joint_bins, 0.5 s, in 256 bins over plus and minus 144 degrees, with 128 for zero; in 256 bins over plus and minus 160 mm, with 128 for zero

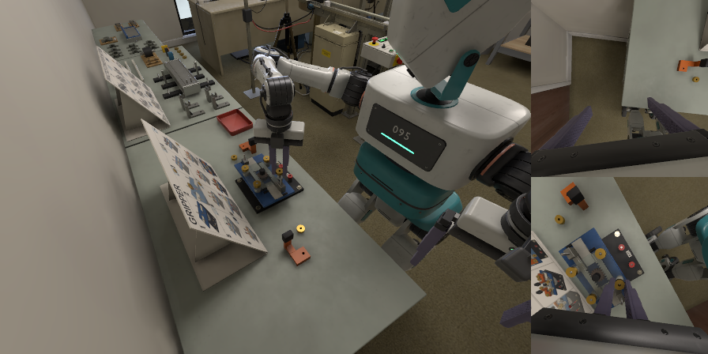R joints 107 47 -87 114 107 -99 -160, 390 -185 103, 0 0 -100, -75 66 0, 21. L joints 136 62 -100 112 -58 110 -113, 346 293 207, 0 0 -100, 23 -97 0, 128. Torso joints 264. Base. Camera 684 266 651, -32 -60 -73, -85 52 -5

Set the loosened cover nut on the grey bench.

132 126 128 125 131 126 136 0 128 128 128 128 128 128 128 255 128 128 128 128
